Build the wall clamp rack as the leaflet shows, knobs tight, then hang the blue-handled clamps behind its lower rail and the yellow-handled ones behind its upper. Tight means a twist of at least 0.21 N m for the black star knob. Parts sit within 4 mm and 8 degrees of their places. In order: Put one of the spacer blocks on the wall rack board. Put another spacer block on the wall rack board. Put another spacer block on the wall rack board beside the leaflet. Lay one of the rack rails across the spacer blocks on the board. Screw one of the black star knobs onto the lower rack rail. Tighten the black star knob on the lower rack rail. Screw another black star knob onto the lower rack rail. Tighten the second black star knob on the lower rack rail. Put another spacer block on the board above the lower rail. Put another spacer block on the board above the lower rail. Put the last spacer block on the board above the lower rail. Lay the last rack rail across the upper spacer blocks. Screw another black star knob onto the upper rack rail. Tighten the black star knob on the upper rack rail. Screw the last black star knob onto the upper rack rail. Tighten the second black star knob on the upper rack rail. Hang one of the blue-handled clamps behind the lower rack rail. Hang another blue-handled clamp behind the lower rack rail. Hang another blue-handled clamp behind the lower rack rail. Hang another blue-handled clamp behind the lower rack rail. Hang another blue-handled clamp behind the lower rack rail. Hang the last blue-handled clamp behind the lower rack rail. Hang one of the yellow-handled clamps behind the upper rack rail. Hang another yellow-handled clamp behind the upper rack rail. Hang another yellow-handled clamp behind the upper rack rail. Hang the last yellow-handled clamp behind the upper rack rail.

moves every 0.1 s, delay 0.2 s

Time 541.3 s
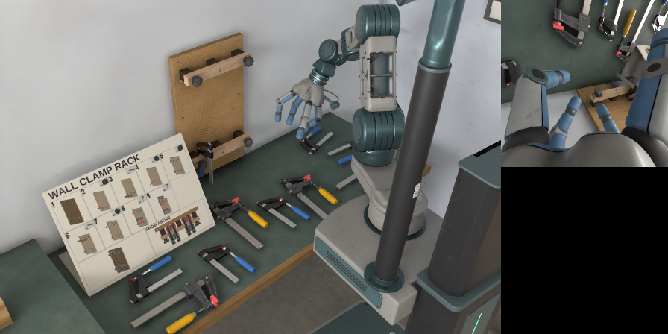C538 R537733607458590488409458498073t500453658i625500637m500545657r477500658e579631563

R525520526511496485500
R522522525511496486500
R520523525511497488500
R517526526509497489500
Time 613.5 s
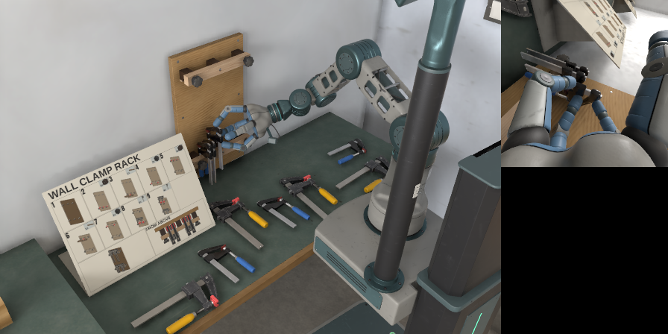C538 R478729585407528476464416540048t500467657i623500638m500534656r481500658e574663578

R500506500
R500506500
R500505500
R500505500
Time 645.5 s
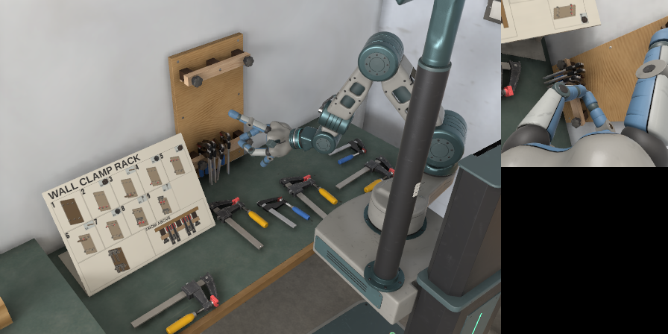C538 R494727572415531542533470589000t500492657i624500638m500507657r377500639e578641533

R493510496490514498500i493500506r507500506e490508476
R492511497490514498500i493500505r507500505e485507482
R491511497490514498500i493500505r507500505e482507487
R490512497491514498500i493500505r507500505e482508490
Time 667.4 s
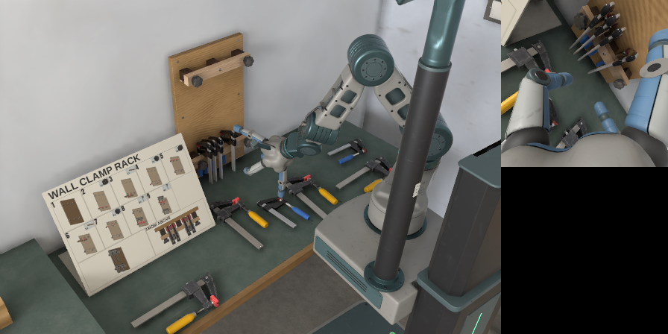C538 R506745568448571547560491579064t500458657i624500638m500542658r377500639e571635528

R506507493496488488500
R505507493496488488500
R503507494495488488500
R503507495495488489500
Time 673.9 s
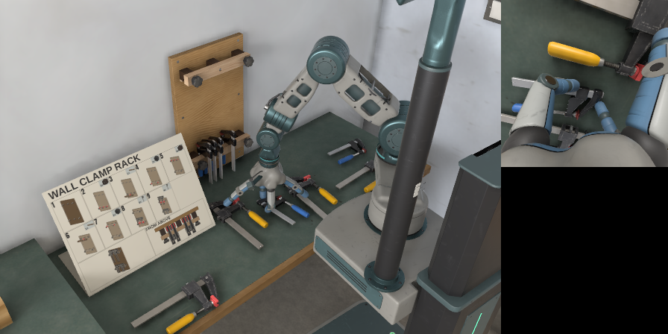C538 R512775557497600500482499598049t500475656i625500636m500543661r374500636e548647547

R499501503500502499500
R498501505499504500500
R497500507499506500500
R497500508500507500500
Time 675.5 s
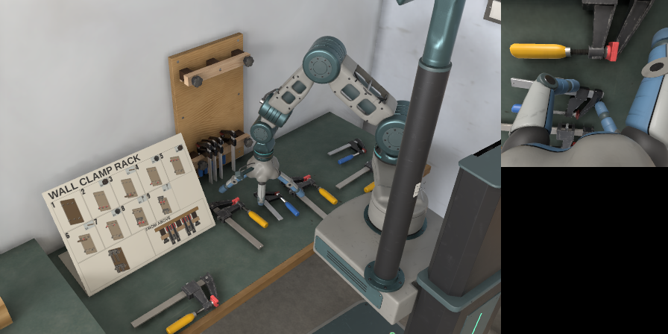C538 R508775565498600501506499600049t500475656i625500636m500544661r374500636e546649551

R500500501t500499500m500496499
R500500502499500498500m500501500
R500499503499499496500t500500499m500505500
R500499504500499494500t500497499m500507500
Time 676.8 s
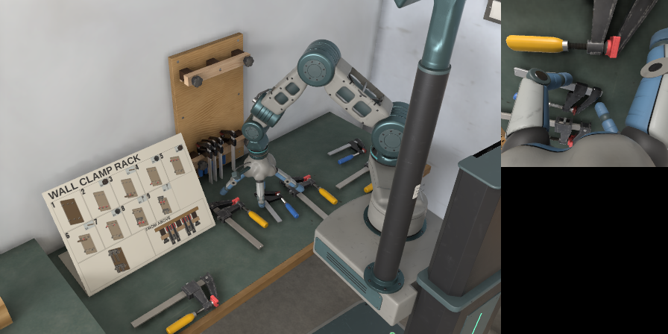C538 R509775567508600500504500600064t500459657i624500638m500542657r375500638e543652551

hold
R499500500500502500500
R499500501500504500500
R499500501500505500500
R500500501500505500500
R500501500
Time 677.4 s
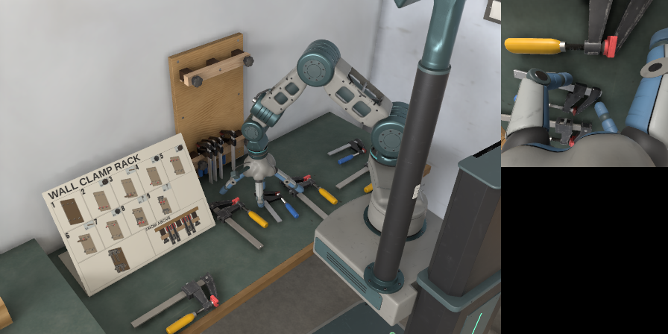C538 R509775568508600500509500600064t500459657i624500638m500542658r375500638e543652552

R500501500500501500500
R500501500
R500501500
R500501500
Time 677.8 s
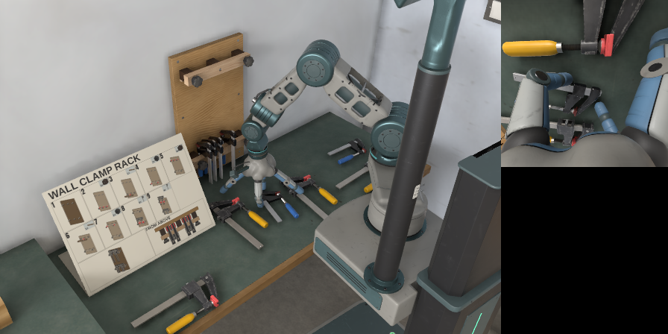C538 R509776568508600499512500599064t500459657i624500638m500542658r375500638e543652552

R500501500
R500501500
R500501500
R500502500
hold
R500500500m500499500
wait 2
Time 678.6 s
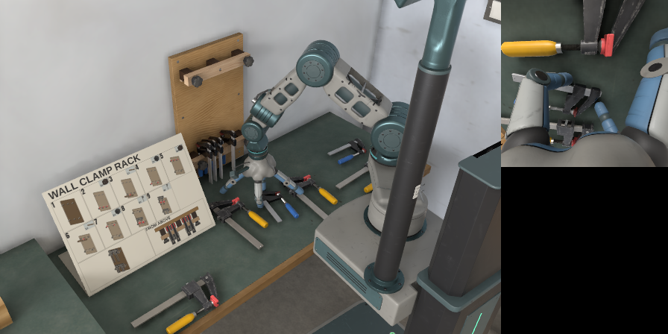C538 R509776568508600499511500599064t500459657i624500638m500542658r375500638e543652552

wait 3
Rt500505500m500495500
hold
R500501500m500495500
Rt500505500m500495500
Rm500495500
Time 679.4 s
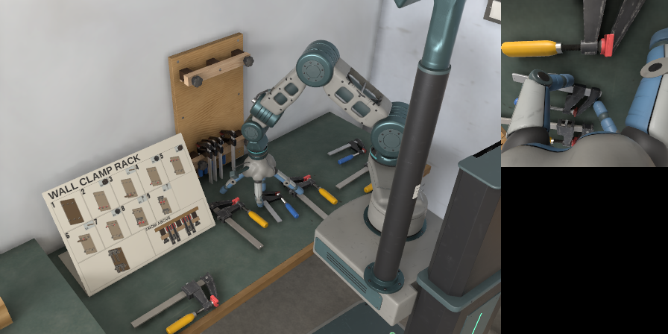C538 R509776568508600500511500599054t500464657i624500638m500537658r375500638e543652552

Rt500505500m500499500
Rt500506498i499500501m500490497r501500501
Rt500514495i497500503m500477491r504500504
Rt500520490i495500505m500465483r507500506
Rt500520491i493500505r507500506
Rt500520491i493500505m500465483r507500505
Ri493500505m500466484r507500505
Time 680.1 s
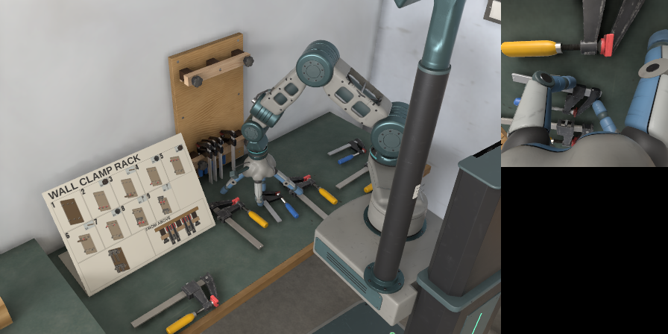C538 R509776568508600500511499599048t500468656i621500641m500535657r380500642e543652552

Ri493500505r507500505
R500500500i493500505r507500505
R500498500i493500505r507500505
R500496500i493500504r507500504
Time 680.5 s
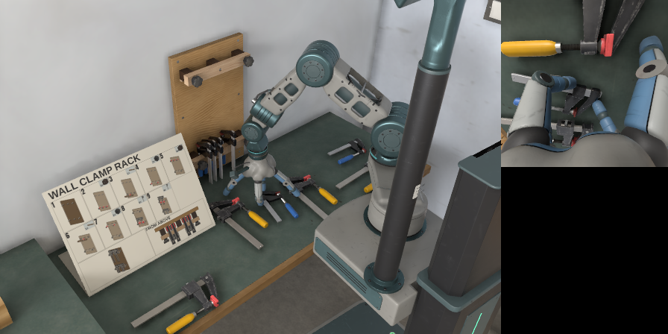C538 R509776568508600500511499599048t500468656i611500648m500535657r389500648e542652552

R500493500i493500504m500465483r507500504
R500491500i493500504
R500490500r506500503
R500489500i495500503
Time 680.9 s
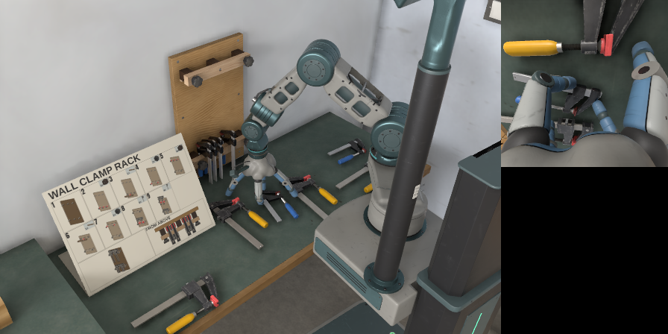C538 R509774568508600500511500599048t500468656i604500652m500535657r396500653e544651552

R500488500i496500502r504500502
R500489500
R500489500
R501491500
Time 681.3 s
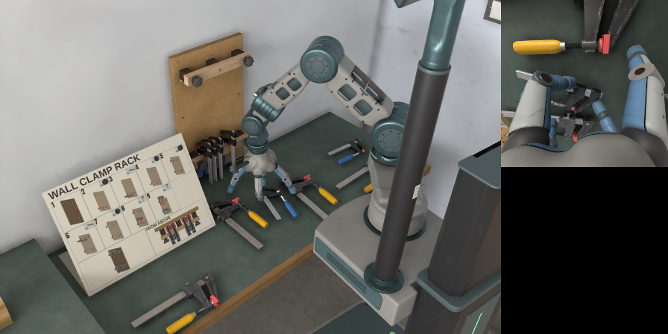C538 R509770568507600500511500599048t500468656i599500655m500535657r401500655e546648551

R500492500
R500493500
R500495500
R500497500
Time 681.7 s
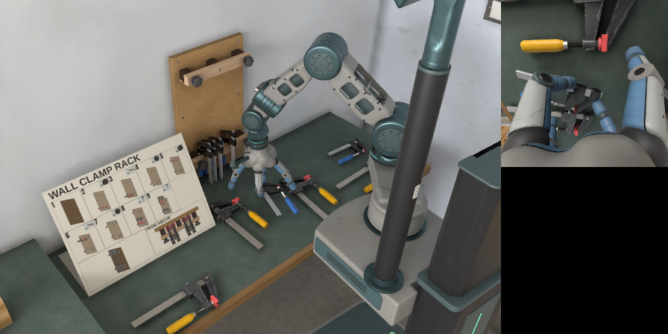C538 R509766568508600500511500599048t500468656i598500655m500535657r402500656e547646550

R500498500
hold
hold
Rt500518493i505500498r505500502
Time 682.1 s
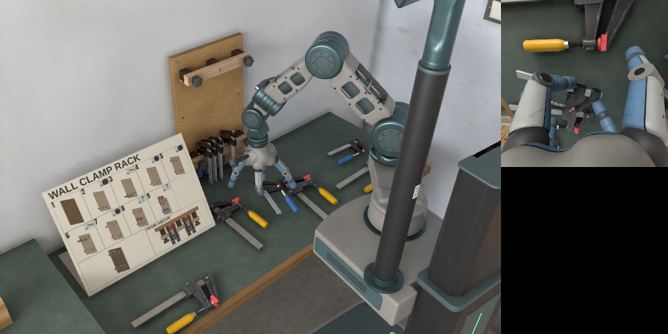C538 R509765568508600500511500599048t500468656i598500655m500535657r402500656e548646550

Ri513500493r501500500
Rr513500505
Ri511500493r514500505
Rt500519493i509500494r514500505
Ri508500494r514500504
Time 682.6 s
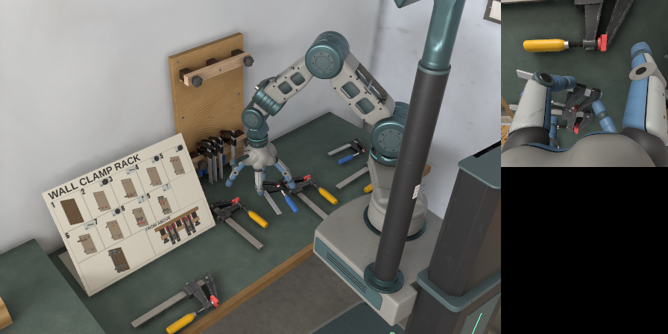C538 R509765568508600500511500599048t500467657i610500649m500534657r412500659e548646550

Ri507500494r514500503
Ri505500495m500467484r514500503
Ri506500495r514500502
hold
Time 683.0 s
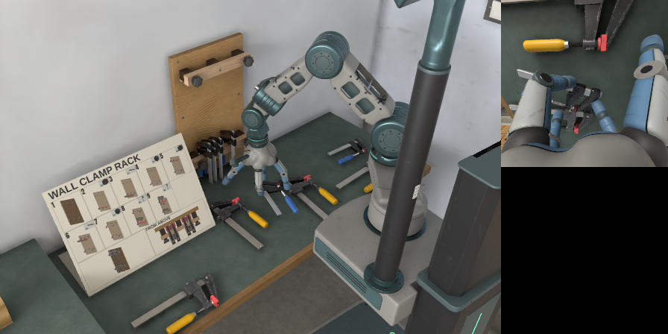C538 R509765568508600500511500599048t500466657i618500643m500534657r426500663e548646550

hold
Ri501500499r498500498
Rr514500500
hold
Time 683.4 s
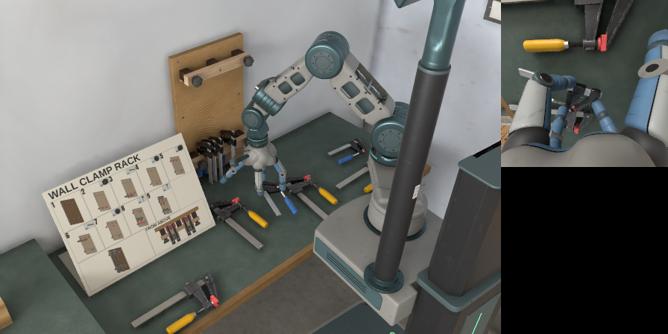C538 R509765568508600500511500599048t500467657i623500639m500534657r436500665e548646550

Rr514500500
Rr514500499
Rr514500499
Rr514500498
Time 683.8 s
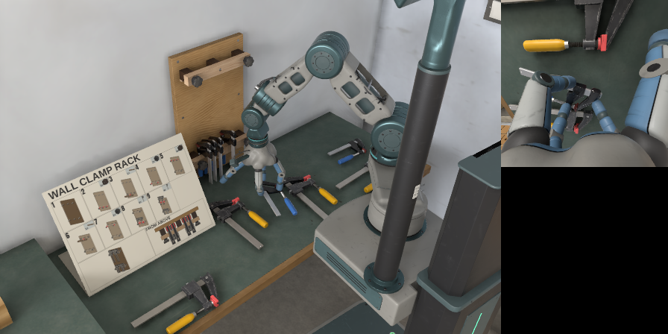C538 R509765568508600500511500599048t500467657i623500639m500534657r449500665e548646550

hold
hold
Rr513500497
Rr513500497
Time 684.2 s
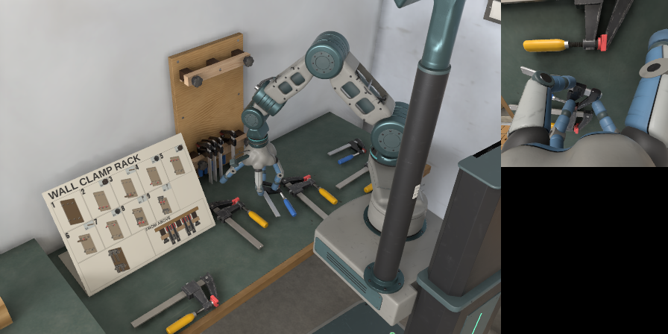C538 R509765568508600500511500599048t500467657i623500639m500534657r463500663e548646550

Rr513500496
Rr513500496
Rr512500495
Rr510500496
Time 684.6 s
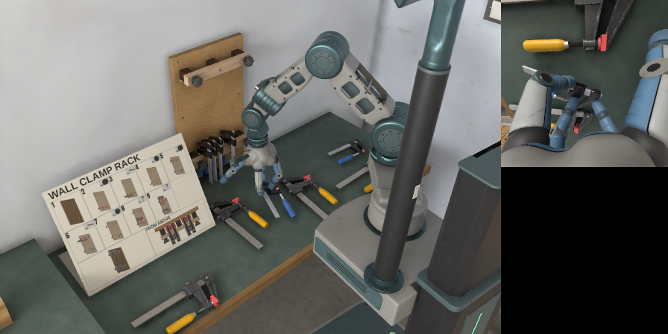C538 R509765568508600500511500599048t500466657i623500639m500534657r475500660e548646550

hold
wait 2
Rr494500500
Rr495500499
Rr495500499
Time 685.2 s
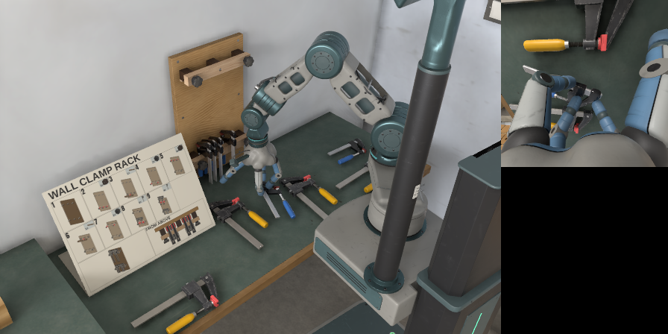C538 R509765568508600499511500599048t500466657i623500639m500534657r479500657e548646550

Rr496500500
Rr499500501
hold
hold
hold
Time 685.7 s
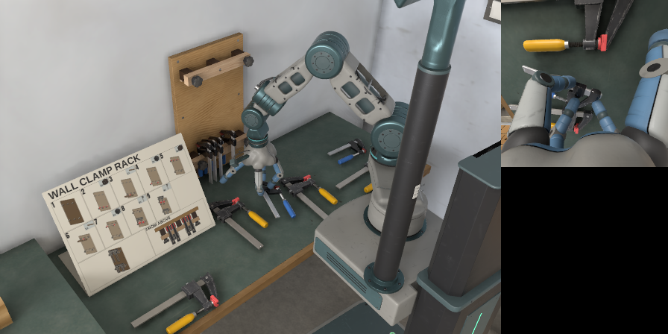C538 R509765568508600500511500599048t500466657i623500639m500534657r474500658e548646550

hold
R501492500500499501500
R502482500501498502500
R504472499502496504500
R505467499502495505500
R505469499503493507500
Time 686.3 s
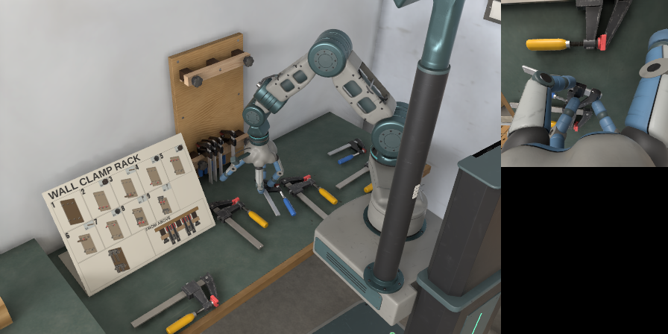C538 R509760568505600501509499600048t500466657i623500639m500534657r474500658e553641548

R503474500504492508500
R502479500504492509500
R501482500503492509500
R502484500503492509500
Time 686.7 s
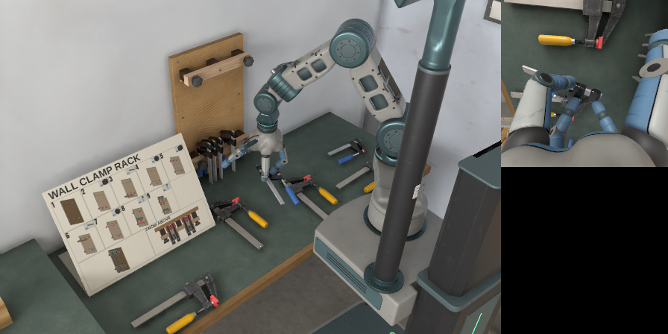C538 R510747568492599507498493600048t500466657i623500639m500534657r474500658e565633544

R501485501504491509500
R501486501504491509500
R502487501504492509500
R502488501504492509500
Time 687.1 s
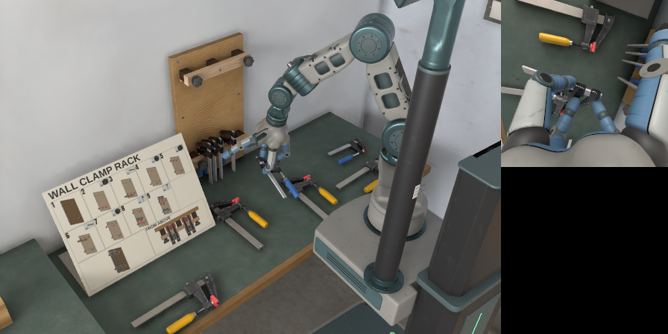C538 R511741568479597510487487598048t500466657i623500639m500534657r474500658e576629541

R501488501504492509500
R501489501504492510500
R501490501504491510500
R501491501504491509500
